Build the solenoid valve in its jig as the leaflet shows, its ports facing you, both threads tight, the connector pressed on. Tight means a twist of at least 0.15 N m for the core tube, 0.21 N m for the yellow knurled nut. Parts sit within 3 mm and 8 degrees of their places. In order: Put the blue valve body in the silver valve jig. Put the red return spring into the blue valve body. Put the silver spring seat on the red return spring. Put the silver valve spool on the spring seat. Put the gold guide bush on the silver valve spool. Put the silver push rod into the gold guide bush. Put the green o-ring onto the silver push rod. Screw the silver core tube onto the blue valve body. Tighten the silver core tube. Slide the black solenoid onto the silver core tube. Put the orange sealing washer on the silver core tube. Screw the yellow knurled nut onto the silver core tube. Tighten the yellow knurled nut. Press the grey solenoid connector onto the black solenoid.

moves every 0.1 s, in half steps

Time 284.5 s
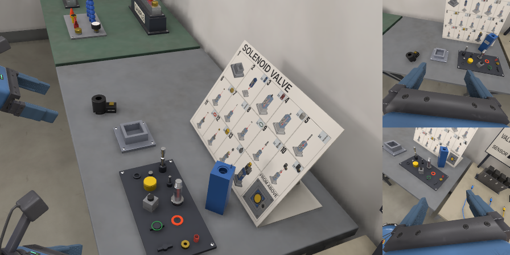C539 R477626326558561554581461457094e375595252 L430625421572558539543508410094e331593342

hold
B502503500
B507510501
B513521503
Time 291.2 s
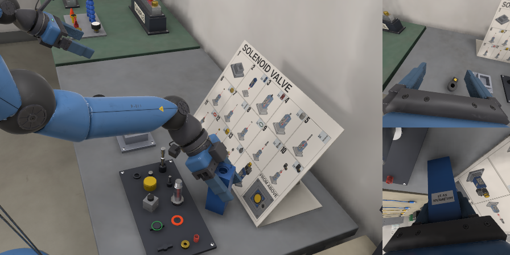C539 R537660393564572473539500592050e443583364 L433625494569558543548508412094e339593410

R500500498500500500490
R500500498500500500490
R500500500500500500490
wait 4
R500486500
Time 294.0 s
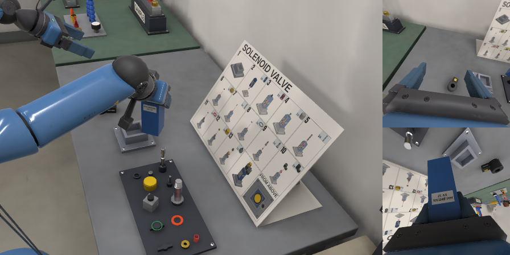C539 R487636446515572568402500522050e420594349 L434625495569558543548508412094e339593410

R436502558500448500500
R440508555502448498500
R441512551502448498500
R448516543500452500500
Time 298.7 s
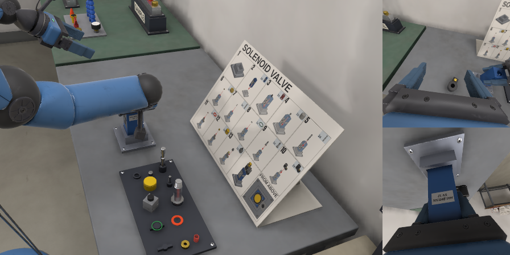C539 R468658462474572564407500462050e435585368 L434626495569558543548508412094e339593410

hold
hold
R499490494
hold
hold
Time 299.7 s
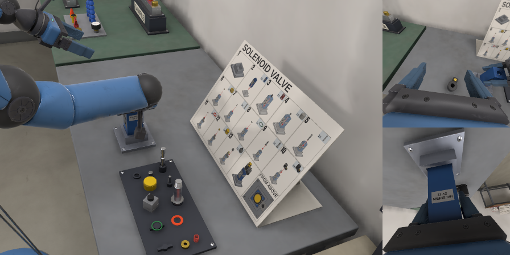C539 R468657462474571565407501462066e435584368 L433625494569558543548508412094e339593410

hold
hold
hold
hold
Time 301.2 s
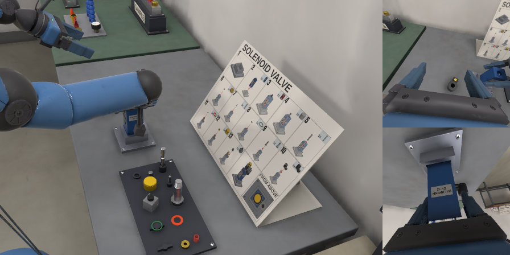C539 R468653462474572564407500462070e434585367 L434625494569558543548508412094e339593410

R498420500
R500410500
R501414496498498498460
R512442479495494487460
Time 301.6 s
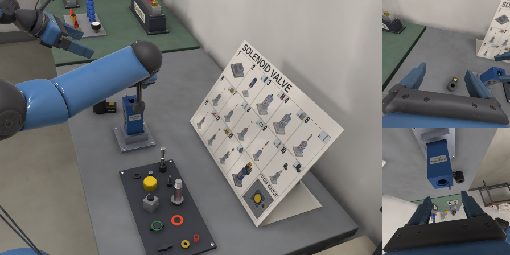C539 R468635462475573564407501462070e431588364 L433625494569558543548508412094e339593410

R524472458495490476460
R533494440494486471500
R537504431491486467500
R537512429489486467471
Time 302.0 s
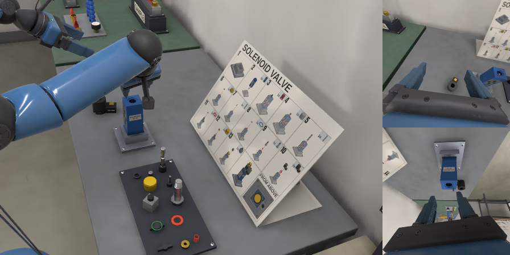C539 R475632450485580558413518453042e428590358 L434625494569558543547508412094e339593410

R537516431489484467500
R537516433487484466500
R537518433487484466500
R537518433485484468500
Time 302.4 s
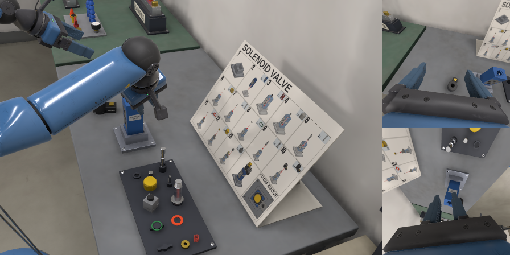C539 R483636435500587549426534441027e424593352 L433625494569558543548508412094e339593410

R537520431486484470500
R537520431486484470500
R537520431483484469500
R537520433481484469500
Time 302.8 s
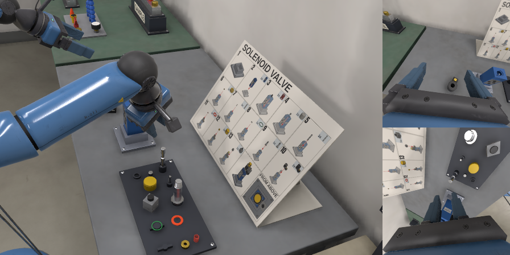C539 R491640420515590540444541429027e420595346 L434625494569558543547508412094e339593410

R535522434482484471500
R536522436482482473500
R535524434480482473500
R535524434480484471500
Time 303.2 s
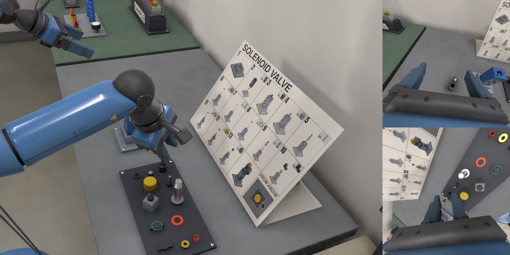C539 R499645405530591530463540416027e416596341 L433625494569558543548508412094e339593410

R535524434478484472500
R535524434478484474500
R536526436478484474500
R536528436476484474500
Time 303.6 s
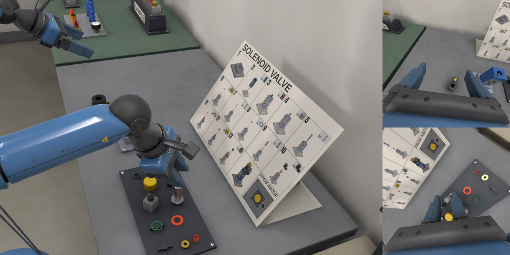C539 R507651390545587521482531407027e412596338 L433625494569558543548508412094e339593410

R534528436474486475500
R532530438474486475500
R531536441475486477500
R528538447475486479500
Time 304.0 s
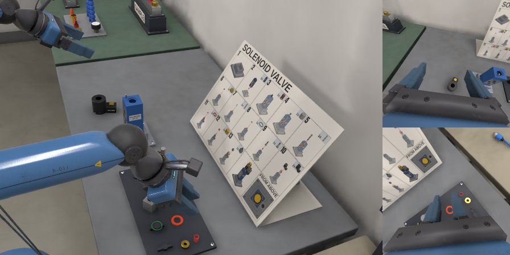C539 R514658376558581510497514401027e409597336 L433625494569558543548508412094e339593410

R525538454478488480500
R516532470483492485500
R509522486488496490500
R503510495
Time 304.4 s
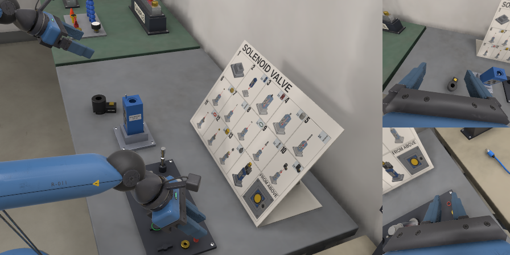C539 R518665369566575504505500400027e410597336 L433625494569558543548508412094e339593410

hold
R498500500500500500500
hold
R500500500
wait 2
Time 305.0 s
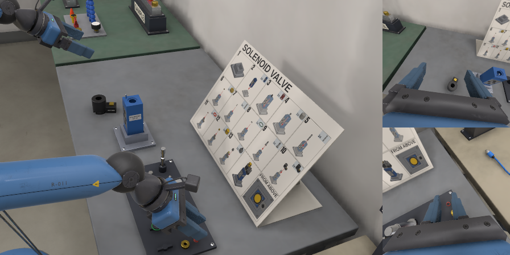C539 R518665369567574503505500400027e410597336 L433625494569558543548508412094e339593410

R500510500
R500518498
R500520498
R500518500
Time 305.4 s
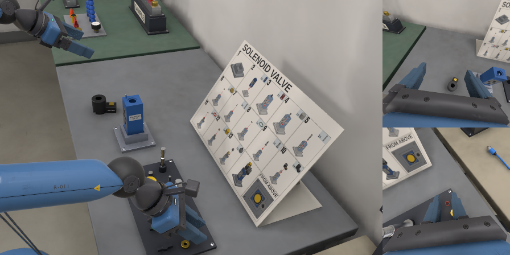C539 R518669369567574503505500400027e411597336 L433625494569558543548508412094e339593410

R500518500
R498514500
R500508500
R500502500
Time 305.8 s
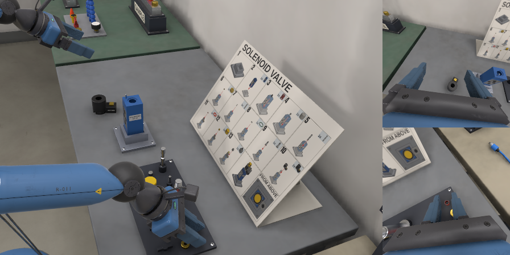C539 R518672369567574503505500400027e412597337 L433625494569558543548508412094e339593410

hold
R500498500500500500473
hold
hold
R500500500
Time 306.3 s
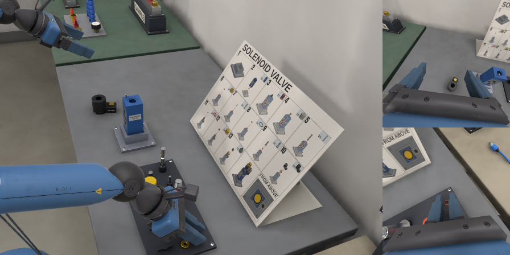C539 R518672369567574503505500400011e412597337 L433625494569558543548508412094e339593410

hold
hold
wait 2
R496482503500498500500
R494462509500494500500
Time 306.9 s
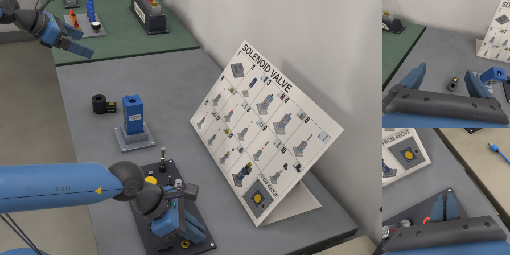C539 R518670369567574504506500400009e411597336 L434625494569558543548508412094e339593410

R481446528500486500500
R465440550500478500500
R454440566500474500500
R448446574500474500500
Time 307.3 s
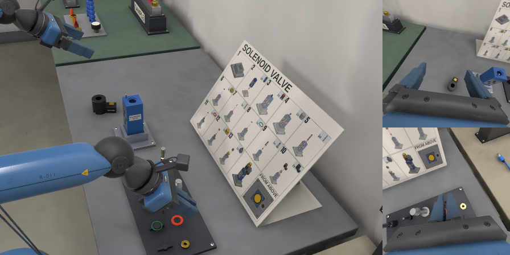C539 R511658379566574513520499402009e405597333 L433625494569558543548508412094e339593410

R445454579500474500500
R443458581502472502500
R441460583502472502500
R441462583500472500500
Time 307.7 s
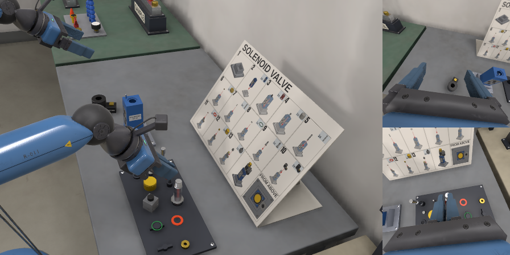C539 R499648397562574526540500408009e401597331 L433625494569558543548508412094e339593410

R440464584500472500500
R440466586502472502500
R440468586500472502500
R438470586500472500500
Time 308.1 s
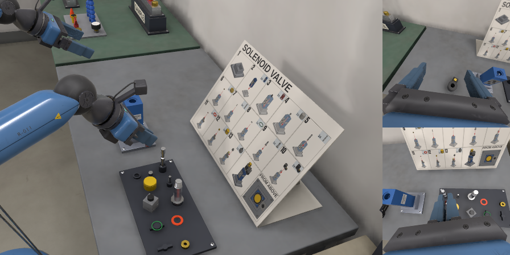C539 R486640415555575538558500418009e403597331 L433625494569558543548508412094e339593410

R438472586502472500500
R438476586500472502500
R441482581500474502500
R448490574500476500500
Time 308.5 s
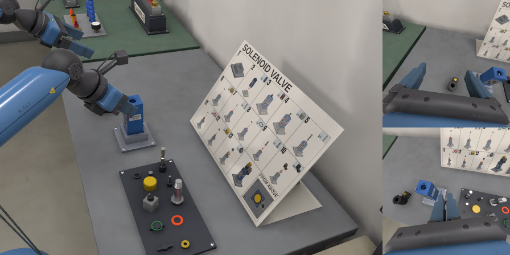C539 R472635433546574548573500432009e406597336 L433625494569558543548508412094e339593410

R462500553500482500500
R476506531500488502500
R489506515
hold
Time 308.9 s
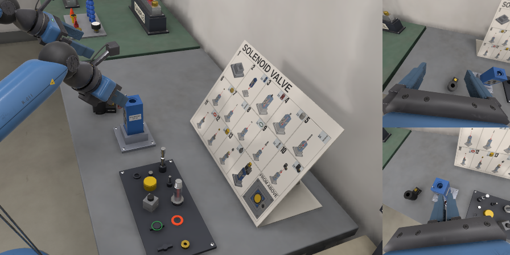C539 R466635442541575553579500439009e407597339 L433625494569558543548508412094e339593410

hold
hold
hold
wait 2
R506498519
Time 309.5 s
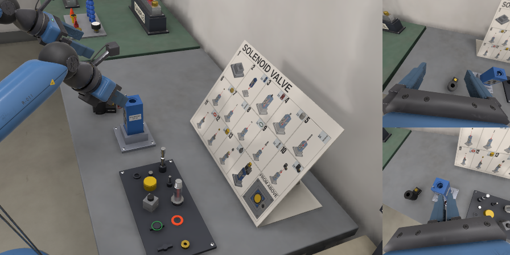C539 R466636442541575553579500439009e407597339 L433625494569558543548508412094e339593410

R514500538
R520502549
R523506552
R520514549
